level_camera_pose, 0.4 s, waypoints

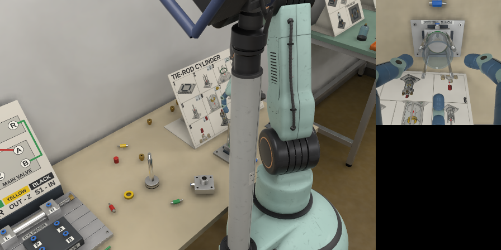R 168 746 1035, -1 100 0, -96 -1 -27, 76, tips 0 -46 147, 41 24 147, -38 22 147. Base. Camera 916, 0 61 79, 100 0 0
R542686509499600500404499473076t500500500i500500500m500500500 B500500500

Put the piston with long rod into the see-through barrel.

R528684500500600500404500472044t500514500i484490499m512492500
